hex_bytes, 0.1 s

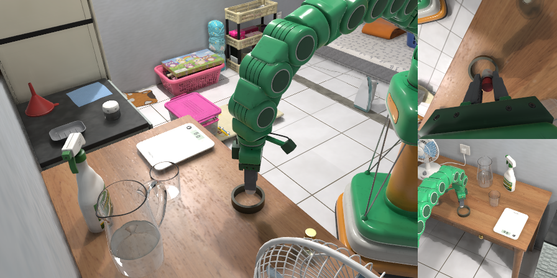R 69 626 661, 0 100 -1, -21 -1 -98, 26. Camera 717, -4 59 80, 100 6 0

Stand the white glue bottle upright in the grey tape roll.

7DA7CC82E800800800C56
